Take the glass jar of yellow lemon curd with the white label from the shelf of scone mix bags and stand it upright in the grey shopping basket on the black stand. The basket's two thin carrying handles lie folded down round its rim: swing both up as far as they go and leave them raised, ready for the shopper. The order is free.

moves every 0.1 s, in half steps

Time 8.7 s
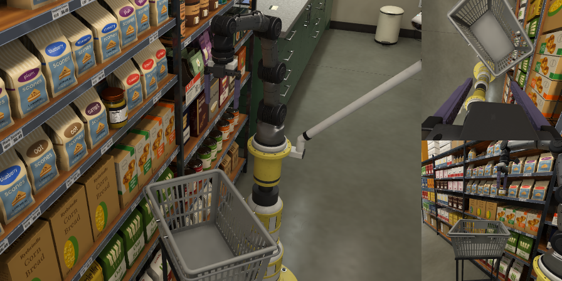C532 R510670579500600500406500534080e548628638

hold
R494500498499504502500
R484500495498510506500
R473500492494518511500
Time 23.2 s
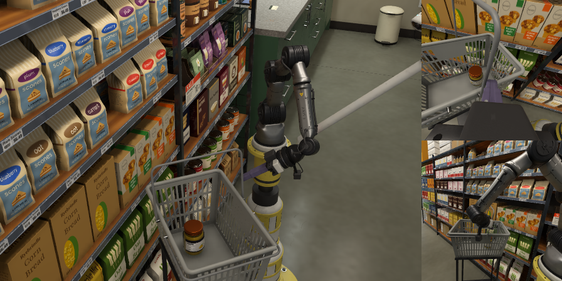C532 R529735573419558511514500599000e569644613

R542498473
R550512473500492497500
R550526463499482494500
R544538438502474491500
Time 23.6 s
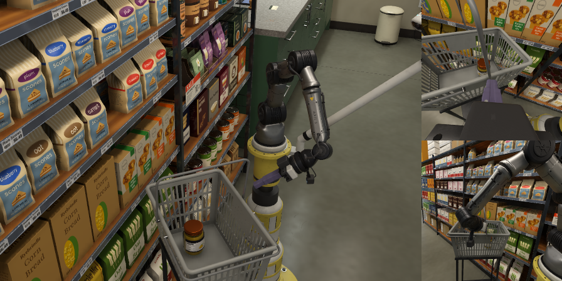C532 R539739565420560504505499600000e575647610

R536548416502468488500
R534552407502464488500
R537554406502464488500
R535552408500466487500
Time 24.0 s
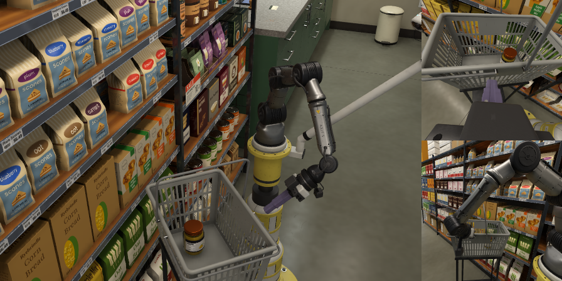C532 R547750545426566486480498598000e578654602

R533546414500466487500
R527536432500472490500
R518526453501482493500
R510514475500490497500
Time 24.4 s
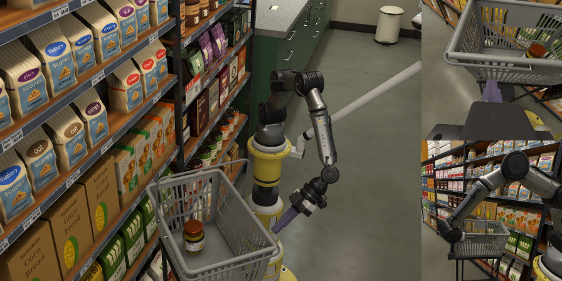C532 R552757532434571475463499593000e579659596

hold
hold
hold
R481502492
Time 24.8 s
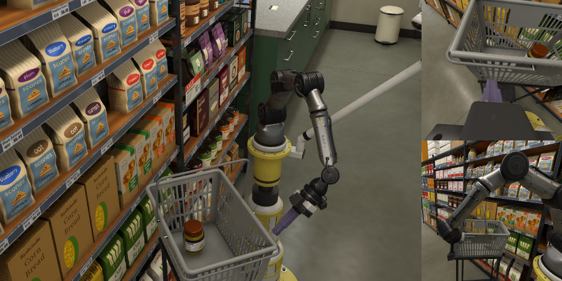C532 R552757531434571474462500593000e579659596

R463502486
R466486488
R481462495
R489442507
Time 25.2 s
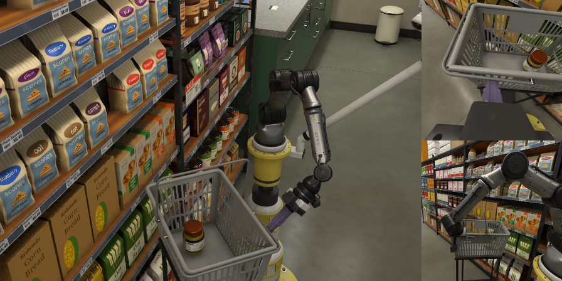C532 R546752530434571473462500593000e575658596

R488432518
R482430535500500500500
R477436551
R474452561e481448559
